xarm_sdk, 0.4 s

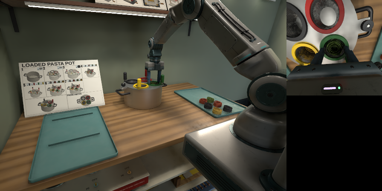R 654 59 1033, 0 0 -100, -1 -100 0, 61. Base. Camera -141 531 1308, 83 -42 -38, -44 -90 2
arm.set_servo_cartesian([654.1, 58.6, 1033.3, 179.9, 0.0, -0.4])
arm.set_gripper_position(469)
base.move(0.0, 0.0, 0.0)

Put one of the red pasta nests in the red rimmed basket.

arm.set_servo_cartesian([654.4, 58.9, 1034.1, 179.9, 0.0, -0.4])
arm.set_gripper_position(464)
